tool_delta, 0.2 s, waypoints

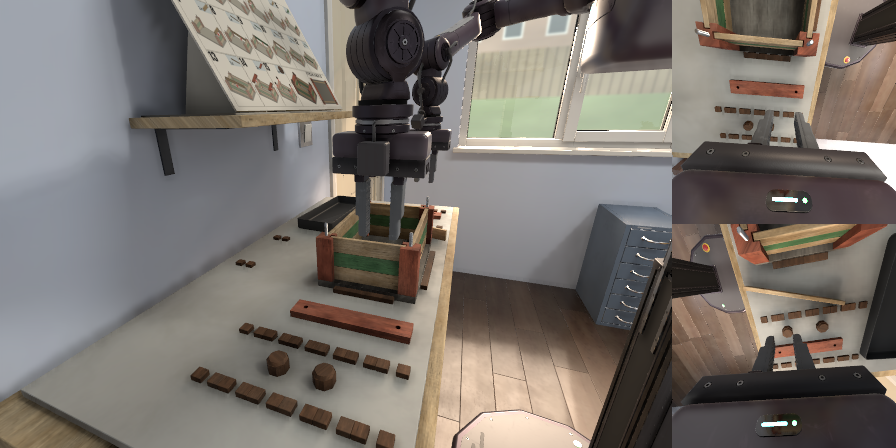R 227 172 811, 0 100 0, -90 0 43, 26. L 53 147 385, 0 100 1, 93 0 -38, 30. Camera 323, -1 34 94, 100 3 0

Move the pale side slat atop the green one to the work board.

R505498496500500493500
